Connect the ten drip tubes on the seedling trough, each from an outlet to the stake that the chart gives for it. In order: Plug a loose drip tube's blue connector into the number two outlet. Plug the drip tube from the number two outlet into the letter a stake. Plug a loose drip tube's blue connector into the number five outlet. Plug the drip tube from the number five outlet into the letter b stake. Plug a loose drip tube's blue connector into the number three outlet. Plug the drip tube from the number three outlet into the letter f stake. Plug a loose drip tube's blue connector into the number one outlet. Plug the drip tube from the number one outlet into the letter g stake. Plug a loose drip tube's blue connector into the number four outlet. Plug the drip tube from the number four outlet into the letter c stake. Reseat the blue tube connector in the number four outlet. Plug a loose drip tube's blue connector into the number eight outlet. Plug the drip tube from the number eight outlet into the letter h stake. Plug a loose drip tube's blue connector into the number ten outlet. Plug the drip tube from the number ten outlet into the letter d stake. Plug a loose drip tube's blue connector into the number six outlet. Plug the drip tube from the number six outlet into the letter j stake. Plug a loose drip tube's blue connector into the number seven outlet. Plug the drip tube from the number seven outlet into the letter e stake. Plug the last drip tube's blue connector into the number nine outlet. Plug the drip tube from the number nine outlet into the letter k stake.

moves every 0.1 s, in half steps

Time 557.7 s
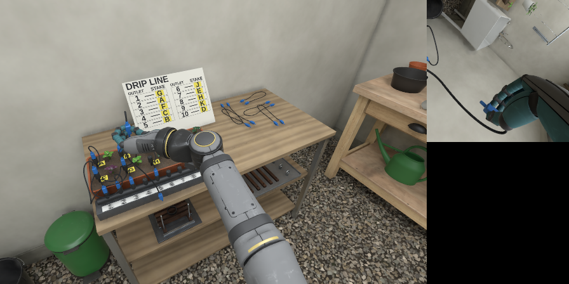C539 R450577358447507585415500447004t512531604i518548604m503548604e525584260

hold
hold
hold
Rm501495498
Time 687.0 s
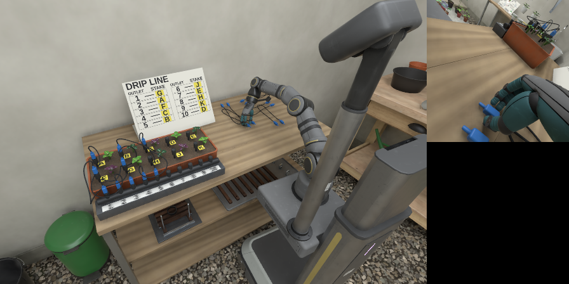C539 R548673505512599487425500434020t513523604i518555605m504555605e594621461

R500504500
R500504500
R500504500
hold
R500504500
Rm500501500
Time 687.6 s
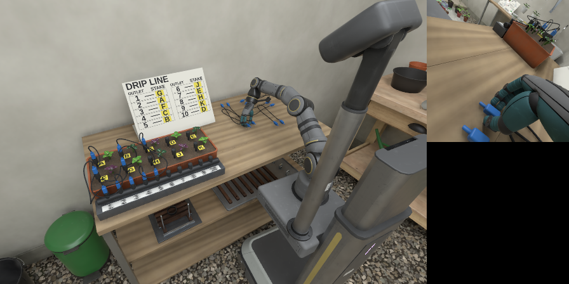C539 R548674505511599488425500434019t513523604i518555605m504555605e594621461

R500500500
R501498502
Rm499501501
hold
Rm500501501
Rm500501501
Rt500502500i500499500m500499500
Rt500505500i500496500m500495500
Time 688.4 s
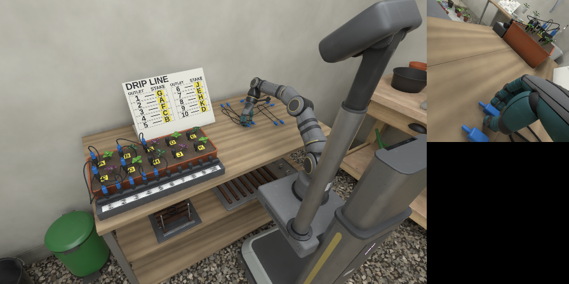C539 R548673505512599487425500434019t513524604i518555605m503555605e594621461

hold
Rt500504500i500496500m500495500
Rt500504500i500496500m500495500
Rt500499500i500496500m500495500
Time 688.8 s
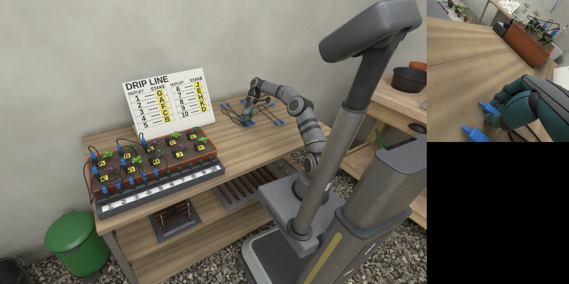C539 R548673505512599488425500434010t513527605i518551605m503550606e594621461

Rt500502499i500499499m500499499
Rt501509497i500496498m500498498
Rt502517494i500494497m500497498
Rt502517494i499492497m501496498
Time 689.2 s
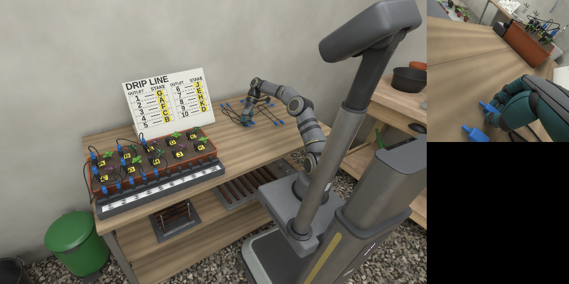C539 R548673505512599488425500434009t513528604i518550605m503550605e594621461

Rt501515495i499491497m501495498
hold
hold
R502488499
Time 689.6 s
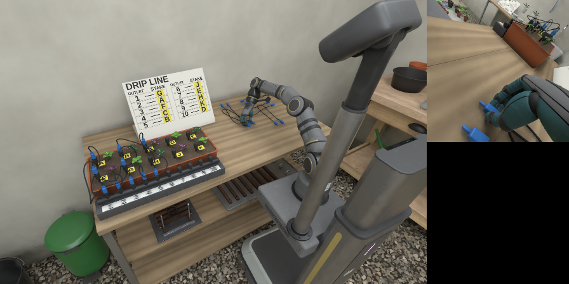C539 R548673505512599487425500434008t513529604i517550605m504550605e594621461

R502472499
R501450504502500501500
R502432506508500506500
R502416506516500512500
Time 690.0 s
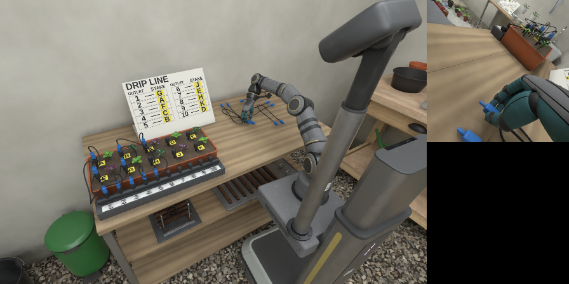C539 R548668506511599489425501434008t513529604i517550605m504550605e593620460

R504408505524502518500
R504408505530502523500
R506410505534504525500
R504414507535504527500
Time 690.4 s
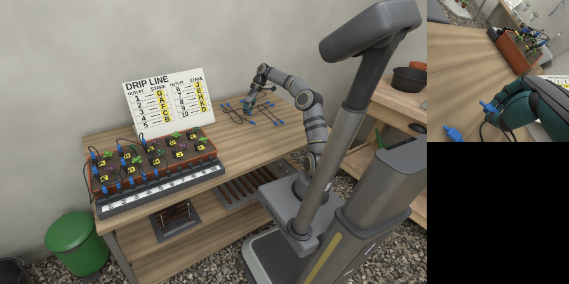C539 R548653507499600505424502435008t513529604i517550605m504550605e598611455

R505416509538504529500
R503420512538504529500
R501420512538504529500
R501420512538502529500
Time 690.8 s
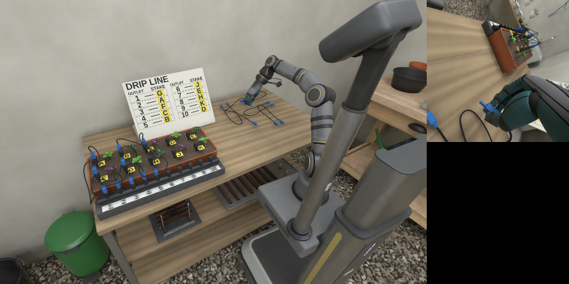C539 R548642509487597521423503437008t513529604i517550605m504550605e604601447

R501418512538502529500
R500418515538502531500
R499418517538504531500
R497420518538504529500
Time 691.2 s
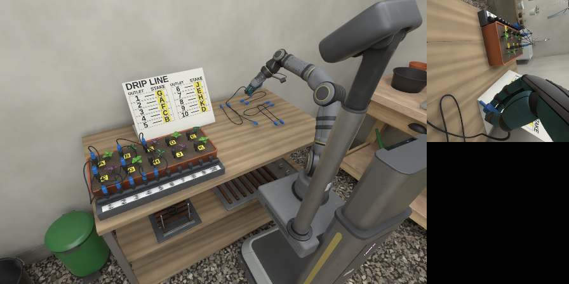C539 R547628512471586542421504439008t513529604i517550605m504550605e608596440

R495420518538504529500
R497424518535504527500
R497430518533504526500
R498442515527504521500
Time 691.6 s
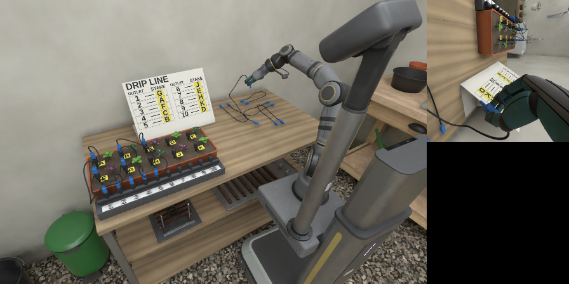C539 R546616515461572557419504441008t513529604i517550605m504550605e610592434

R500456513522502517500
R500470508
R502484506508500506500
hold
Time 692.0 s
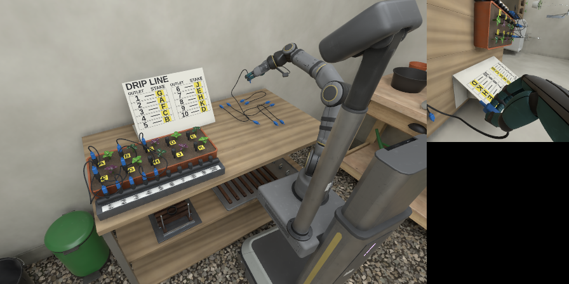C539 R546612517458565563419504442008t513529604i517550605m504550605e611591431

hold
hold
hold
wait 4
R499490502505500503500
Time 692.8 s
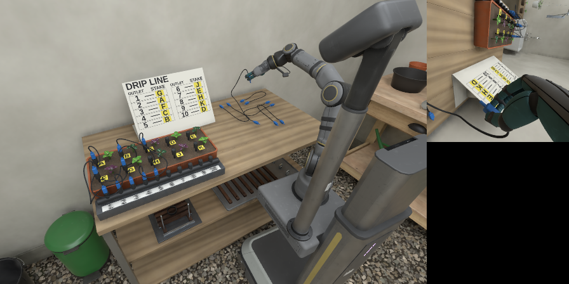C539 R546612517458565563419504442008t513529604i517550605m504550605e611591431

R499476504510502505500
R498458509516502512500
R497442511522502517500
R498430515528502523500
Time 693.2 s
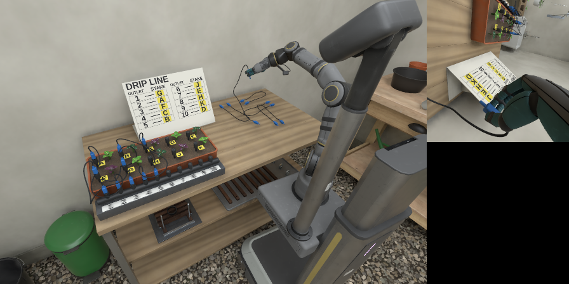C539 R545605518455557568418504443008t513529604i517550605m504550605e611590430

R499422517533504526500t500514496
R499416519535504527500
R497414520537504527500
R495414520537504527500
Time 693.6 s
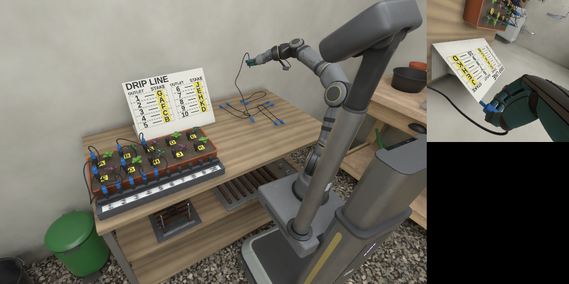C539 R545592521450538578417502445008t513529604i517550605m504550605e612589427

R495414520535504527500
R493416519534504525500
R495424518532504524500
R494436516527502521500
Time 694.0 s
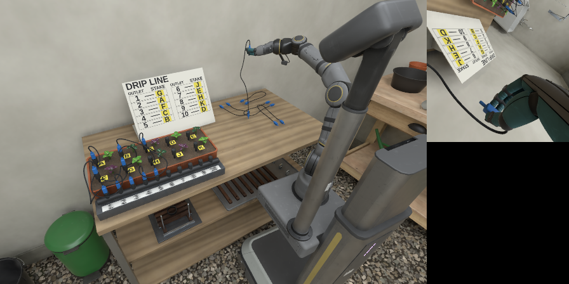C539 R544580524448517584415501447008t513529604i517550605m504550605e613589427

R495452512522502517500
R498468509
hold
hold
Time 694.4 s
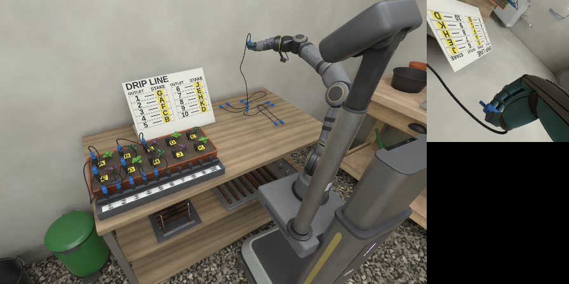C539 R544574525448508585415500447008t513529604i517550605m504550605e613590428

hold
hold
hold
hold
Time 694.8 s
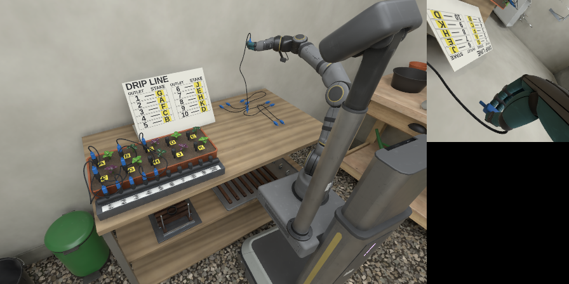C539 R543574525448507585415500447008t513529604i517550605m504550605e613590428

hold
hold
hold
hold
B499500500
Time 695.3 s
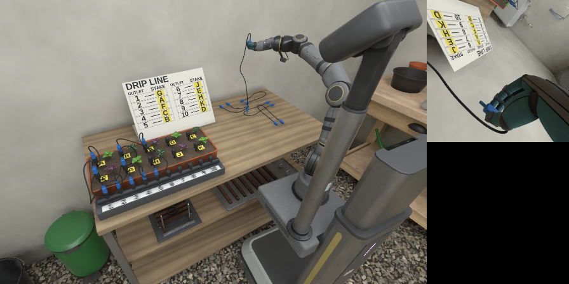C539 R543574525448507585415500447008t513529604i517550605m504550605e613590428

B492500500
B479500500
B463500500
B450500501
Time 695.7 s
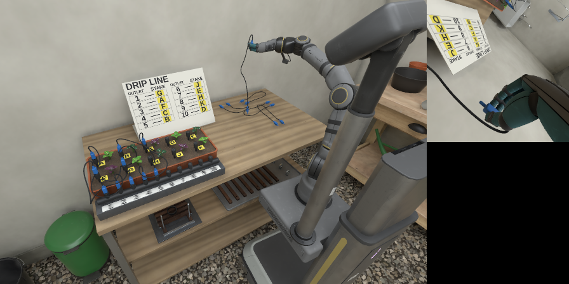C539 R546575519448508585415500447008t513529604i517550605m504550605e616590422

B440500501
B436499501
B436499500
B442500501
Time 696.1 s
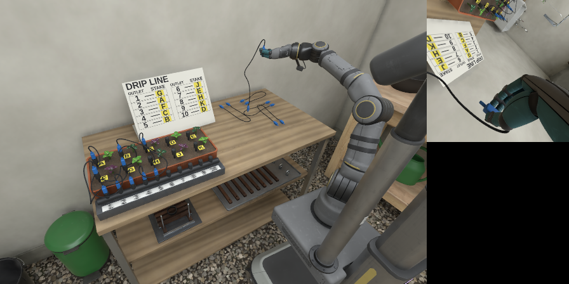C539 R556574496447507585415500447008t513529604i517550605m504550605e626590399

R499500502 B451500501
B464500500
B480500500
hold
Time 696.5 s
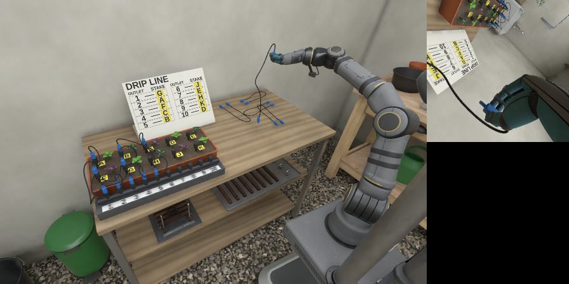C539 R562574481447507585415500447008t513529604i517550605m504550605e632590385

hold
hold
hold
hold
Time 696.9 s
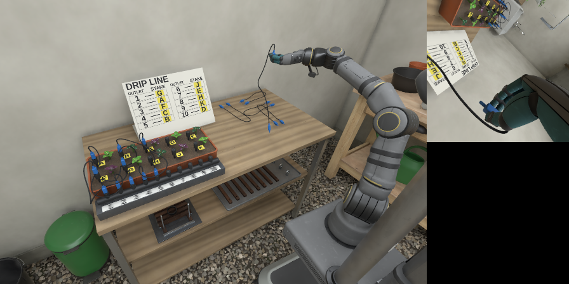C539 R562574482447507585415500447008t513529604i517550605m504550605e632590385

hold
hold
hold
hold
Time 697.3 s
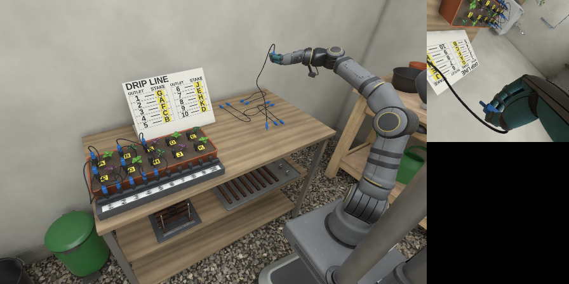C539 R562574482447507585415500447008t513529604i517550605m504550605e632590385

hold
hold
hold
hold
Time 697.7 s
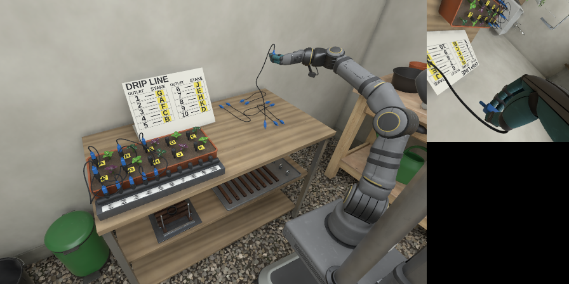C539 R562574482447507585415500447008t513529604i517550605m504550605e632590385

hold
Rt501514494i500491497
hold
hold
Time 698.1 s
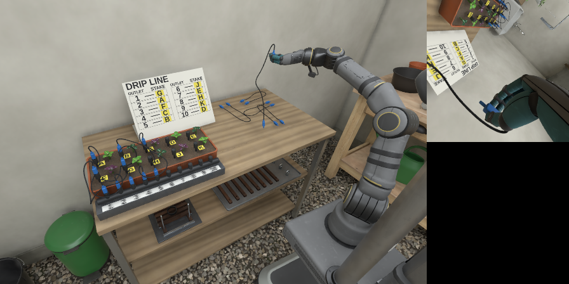C539 R562574482447507585415500447008t513529604i518550605m504550605e632590385

hold
hold
hold
hold
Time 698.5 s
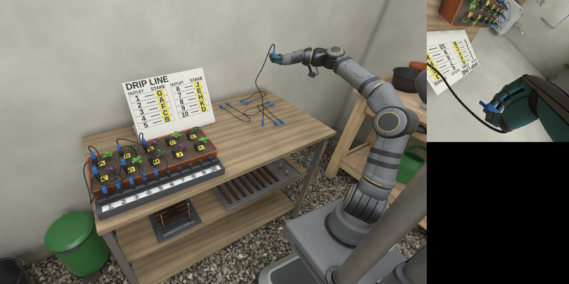C539 R562574482447507585415500447008t513529604i518550605m504550605e632590385

hold
hold
hold
hold
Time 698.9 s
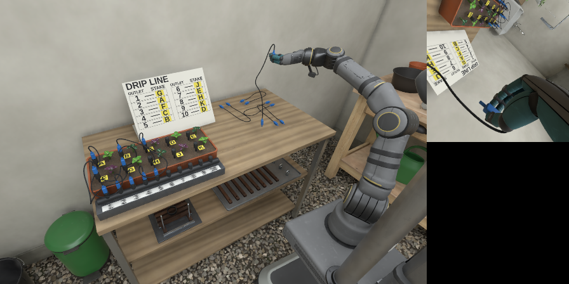C539 R562574482447507585415500447008t513529604i518550605m504550605e632590385

hold
hold
hold
hold
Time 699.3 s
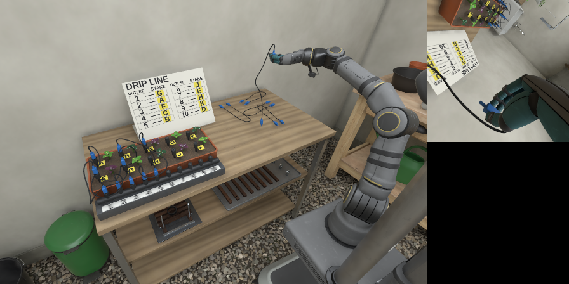C539 R562574482447507585415500447008t513529604i518550605m504550605e632590385

hold
hold
hold
hold
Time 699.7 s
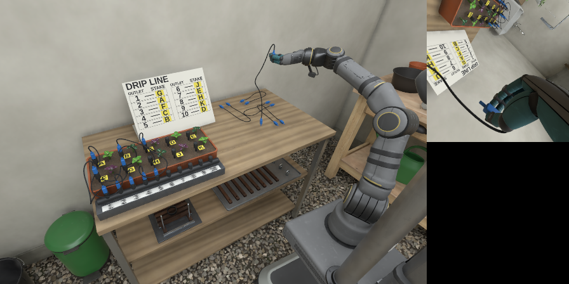C539 R562574482447507585415500447008t513529604i518550605m504550605e632590385

hold
hold
hold
hold
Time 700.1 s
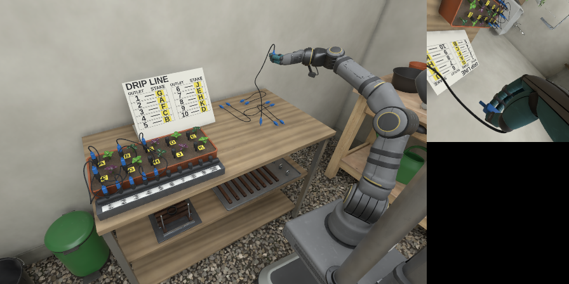C539 R562574482447507585415500447008t513529604i518550605m504550605e632590385

hold
hold
hold
hold
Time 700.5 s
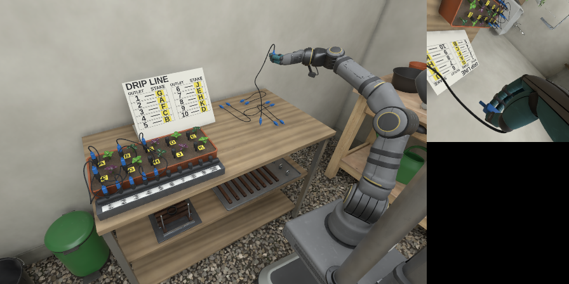C539 R562574482447507585415500447008t513529604i518550605m504550605e632590385

hold
hold
B499500500
B493500500
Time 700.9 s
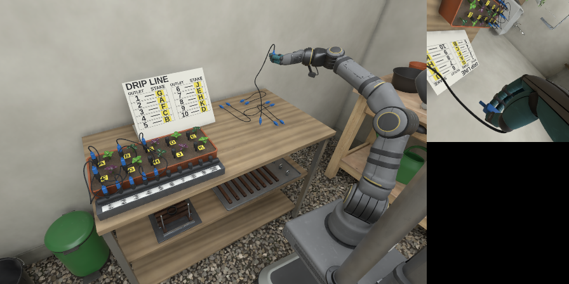C539 R562574482447508585415500447008t513529604i518550605m504550605e632590385

Rt502514495m499494497 B482500500
B468500500
B456500500
Rm501496498 B445501500
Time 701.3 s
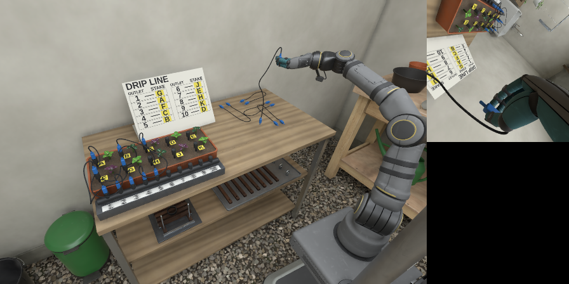C539 R567574470447508585415500447008t513529604i518550605m502549605e637590375

B438501500
B432501500
B429500500
B429501500
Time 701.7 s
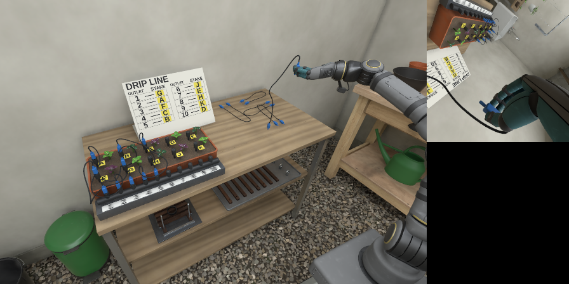C539 R578574445447507585415500447008t513529604i518550605m504550605e647590351

B432501500
B437501500
B444500500
B454500500
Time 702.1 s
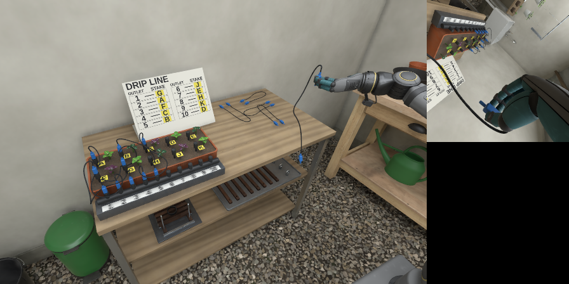C539 R588574422447507585415500447008t513529604i518550605m504550605e657590328

B466500500
B479500500
B491502500
B498508500
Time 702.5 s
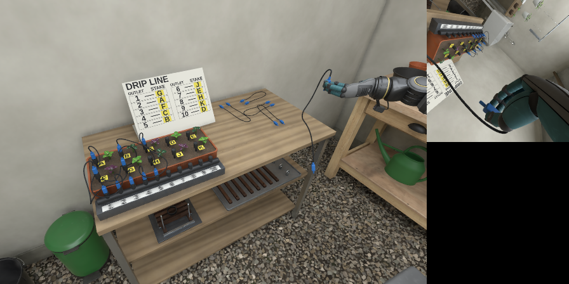C539 R590574415447507585415500447008t513529604i518550605m504550605e661590319

B501518500
B500529500
B500540500
B499550500
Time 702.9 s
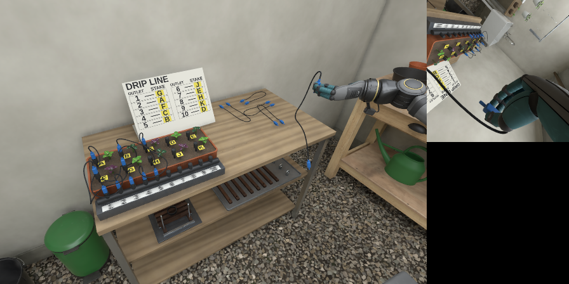C539 R579574410447507585415500447008t513529604i518550605m504550605e651590315

B499559500
B499566500
B499570500
B499573500
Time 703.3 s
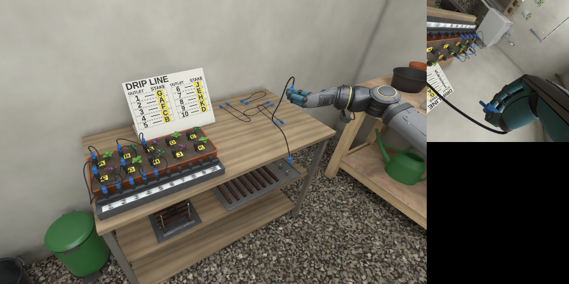C539 R555574399447508585415500447008t513529604i518550605m504550605e628590304

Rt500513496m500495498 B499574500
B499573500
B499569500
B499563500
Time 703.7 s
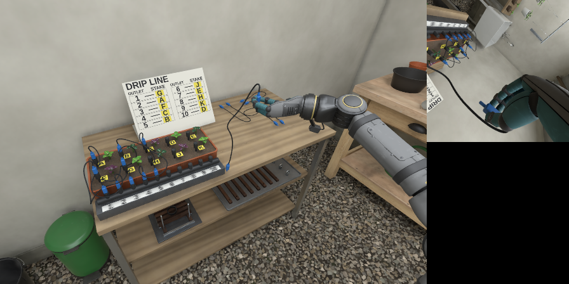C539 R529574387447507585415500447008t513529604i518550605m503550605e602590292

B500556500
B500547500
B500537500
B499526500
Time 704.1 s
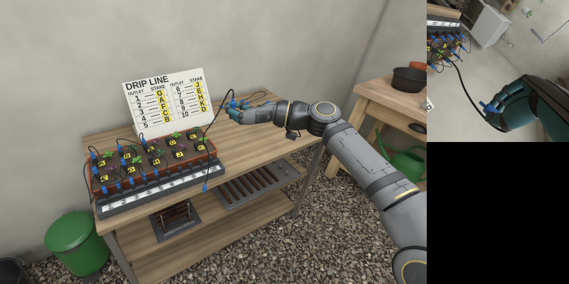C539 R512574380447508585415500447008t513529604i518550605m503550605e584590284

B500514500
hold
hold
hold
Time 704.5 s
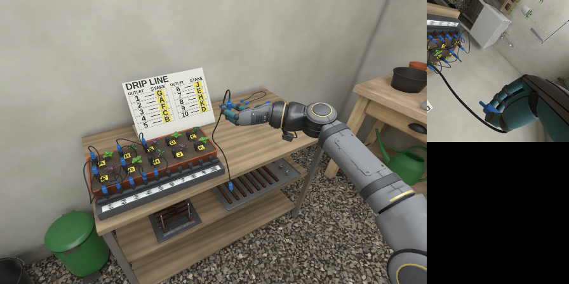C539 R511574380447507585415500447008t513529604i518550605m503550605e581590283

hold
hold
hold
hold
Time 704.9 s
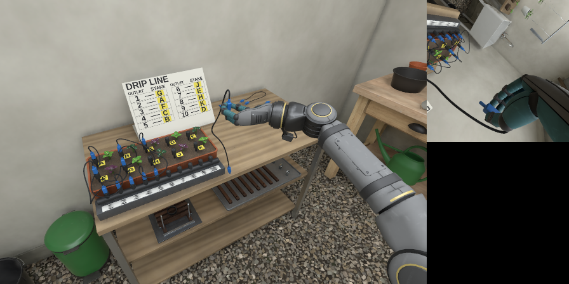C539 R511574380447507585415500447008t513529604i518550605m503550605e581590283

hold
hold
hold
hold
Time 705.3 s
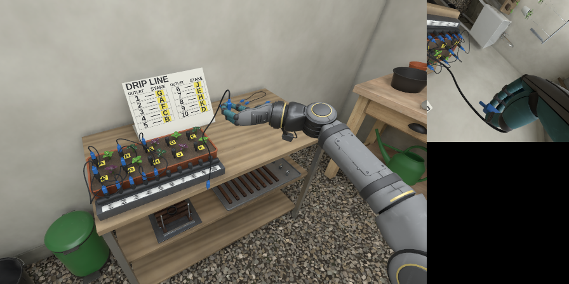C539 R511574380447507585415500447008t513529604i518550605m503550605e581590283

hold
hold
hold
hold
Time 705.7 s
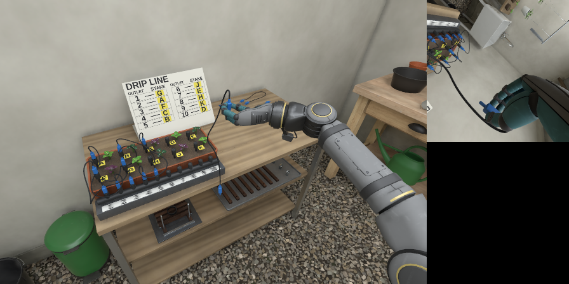C539 R511574380447507585415500447008t513529604i518550605m503550605e581590283

hold
Rt502514495
hold
hold
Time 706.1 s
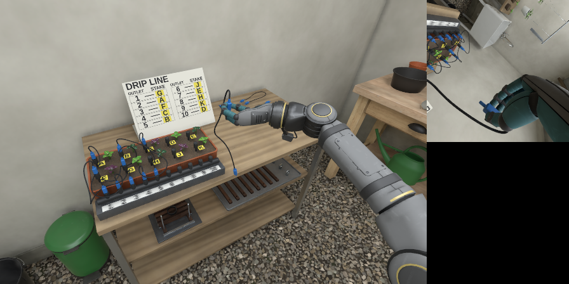C539 R511574380447507585415500447008t513529604i518550605m503550605e581590283

hold
hold
hold
hold
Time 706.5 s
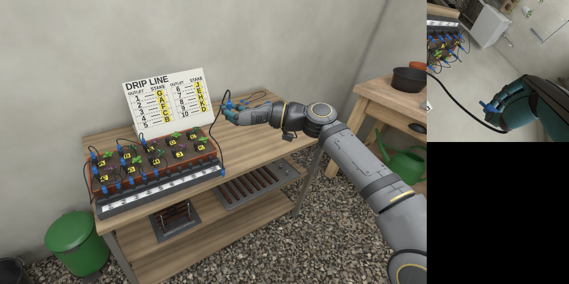C539 R511574380447507585415500447008t513529604i518550605m503550605e581590283

hold
hold
hold
hold
